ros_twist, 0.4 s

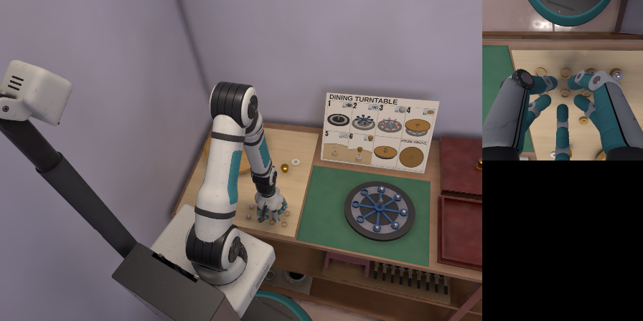R 392 62 82, 0 0 -100, 63 78 0, 34, tips 0 -25 146, 24 -8 146, 15 20 146, -15 20 147, -24 -8 146. Base. Camera -185 -410 1352, 45 44 -78, 52 -84 -17

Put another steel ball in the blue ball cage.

twist: {linear: {x: -0.049, y: 0.125, z: -0.044}, angular: {x: -0.01, y: 0.00, z: 0.00}}
gripper: {position: 0.034}
thumb: {thumb_x: 0.000, thumb_y: 0.000, thumb_z: 0.000}
index: {index_x: 0.000, index_y: 0.000, index_z: 0.000}
middle: {middle_x: 0.000, middle_y: 0.000, middle_z: 0.000}
ring: {ring_x: 0.000, ring_y: 0.000, ring_z: 0.000}
little: {little_x: 0.000, little_y: 0.000, little_z: 0.000}
cmd_vel: {linear: {x: 0.000, y: 0.000}, angular: {z: 0.000}}
